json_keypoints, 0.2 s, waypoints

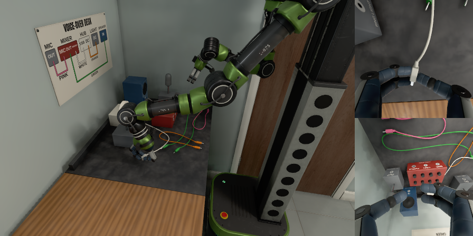R 444 -146 233, 43 0 -90, 0 100 0, 24, tips 0 -21 130, 12 20 130, -12 20 131. L 580 313 41, 13 -15 -98, -93 32 -17, 6, tips 0 12 128, 12 -11 131, -12 -11 131. Base. Camera 329 951 688, 14 -83 -54, -98 -18 2
{"right": {"points": [391.9, -145.4, 341.0, 443.9, -167.7, 232.8, 444.0, -123.4, 232.8], "thumb": [0.0, -21.3, 129.6], "index": [11.5, 20.0, 130.3], "middle": [-11.5, 20.0, 131.0]}, "left": {"points": [564.3, 330.6, 159.0, 567.7, 316.9, 39.1, 592.0, 308.6, 43.6], "thumb": [0.0, 12.1, 127.9], "index": [11.5, -11.3, 130.5], "middle": [-11.5, -11.0, 130.6]}, "base": [0.0, 0.0, 0.000]}

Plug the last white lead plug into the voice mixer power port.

{"right": {"points": [396.5, -143.6, 331.6, 448.2, -158.5, 222.1, 451.3, -114.6, 226.6], "thumb": [0.0, -20.7, 129.4], "index": [11.5, 20.1, 130.3], "middle": [-11.5, 19.9, 130.9]}, "left": {"points": [555.6, 322.3, 157.7, 565.1, 301.9, 39.4, 584.2, 297.5, 43.4], "thumb": [0.0, 9.7, 126.8], "index": [11.5, -8.2, 129.2], "middle": [-11.5, -8.1, 129.3]}, "base": [0.0, 0.1, 0.000]}
